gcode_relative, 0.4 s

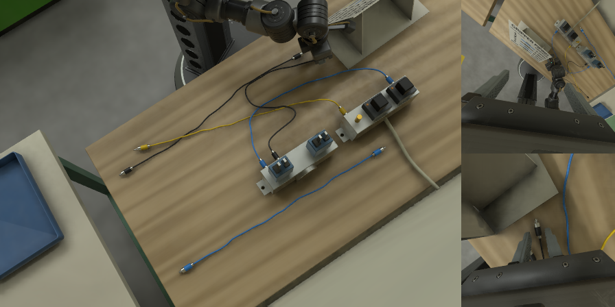R 399 -117 34, 15 15 -98, 71 -71 0, 28. L 457 1 571, 0 0 -100, 0 -100 0, 110. Base. Camera 535 -691 1111, -19 18 -96, 87 48 -8

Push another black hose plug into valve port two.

T1 G91 G1 X0.6 Y0.8 Z-3.1
